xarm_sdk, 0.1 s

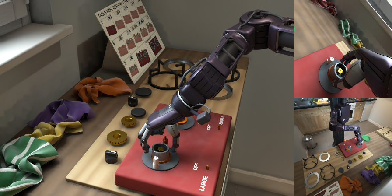R 534 -61 89, 0 0 -100, 98 17 0, 51, tips 13 7 104, 20 72 105, 5 71 105, -8 35 54, -18 33 48. Base. Camera 410 568 586, 21 -85 -49, -97 -24 0
arm.set_servo_cartesian([533.9, -61.3, 89.1, -179.8, 0.1, 100.0])
arm.set_gripper_position(542)
arm.move_thumb(12.7, 7.3, 104.5)
arm.move_index(20.0, 71.6, 105.5)
arm.move_middle(5.0, 71.1, 105.2)
arm.move_ring(-8.0, 34.9, 53.7)
arm.move_little(-18.4, 33.2, 47.6)
base.move(0.0, 0.0, 0.0)

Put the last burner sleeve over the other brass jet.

arm.set_servo_cartesian([532.0, -68.9, 107.7, -179.9, 0.1, 100.0])
arm.set_gripper_position(580)
arm.move_thumb(12.7, 5.3, 104.5)
arm.move_index(20.0, 73.6, 105.5)
arm.move_middle(5.0, 73.1, 105.2)
arm.move_ring(-8.1, 34.4, 54.3)
arm.move_little(-17.8, 33.2, 49.0)
base.move(-0.1, 0.1, 0.0)
